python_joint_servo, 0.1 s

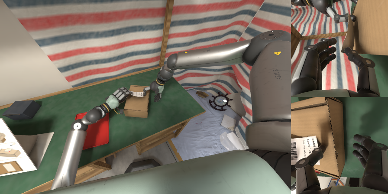R joints 108 36 -125 100 -43 14 -99, 574 -128 812, 10 34 -94, -25 -90 -35, 69, tips 0 -44 144, 23 42 147, 0 42 147, -23 43 147. L joints 2 16 -6 111 -45 -6 16, 574 32 879, 62 -78 -4, 11 14 -98, 20, tips 0 22 145, 23 -16 147, 0 -16 147, -23 -16 147. Torso joints 631. Base. Head -10 50. Camera 130 -13 1353, 63 -11 -77, -17 -99 0
right.servo_j([1.881, 0.633, -2.178, 1.738, -0.757, 0.241, -1.720])
right.gripper.move(0.069)
right.move_thumb(0.000, -0.044, 0.144)
right.move_index(0.023, 0.042, 0.147)
right.move_middle(0.000, 0.042, 0.147)
right.move_ring(-0.023, 0.043, 0.147)
left.servo_j([0.033, 0.273, -0.107, 1.945, -0.778, -0.109, 0.282])
left.gripper.move(0.020)
left.move_thumb(0.000, 0.022, 0.145)
left.move_index(0.023, -0.016, 0.147)
left.move_middle(0.000, -0.016, 0.147)
left.move_ring(-0.023, -0.016, 0.147)
torso.move(0.631)
base.move(0.000, 0.000, 0.000)
head.move(-0.173, 0.873)

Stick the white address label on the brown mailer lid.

right.servo_j([1.892, 0.633, -2.175, 1.748, -0.770, 0.238, -1.705])
right.gripper.move(0.066)
right.move_thumb(0.000, -0.041, 0.145)
right.move_index(0.023, 0.043, 0.147)
right.move_middle(0.000, 0.043, 0.147)
